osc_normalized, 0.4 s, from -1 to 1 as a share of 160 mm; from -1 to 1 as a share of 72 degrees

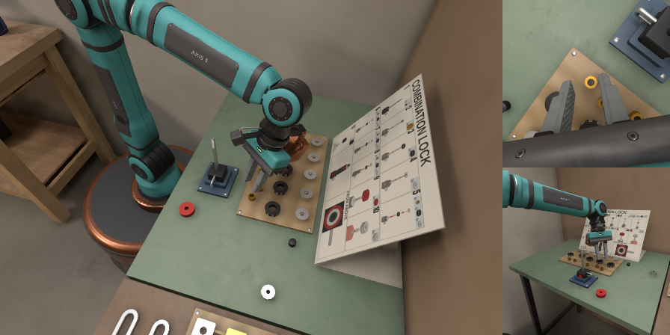R 436 -350 83, -32 -18 -93, -49 87 0, 29. Camera 406 -769 655, 4 63 -78, 100 -6 0

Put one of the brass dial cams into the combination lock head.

[0.005, 0.006, -0.131, -0.006, 0.015, 0.022, 0.48]
